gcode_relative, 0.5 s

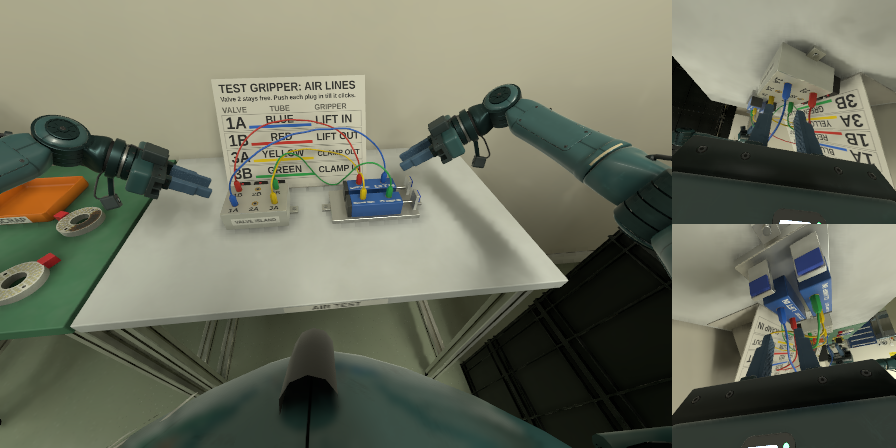R 625 -213 118, 18 74 -64, -97 24 0, 29. L 556 239 117, 24 -74 -63, 95 30 1, 29. Base. Head -4 45. Camera 110 -6 434, 70 -5 -71, -8 -100 0

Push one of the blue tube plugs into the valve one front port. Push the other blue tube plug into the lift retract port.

T1 G91 G1 X-4.3 Y-15.8 Z53.9
T2 G91 G1 X-5.4 Y15.6 Z54.0
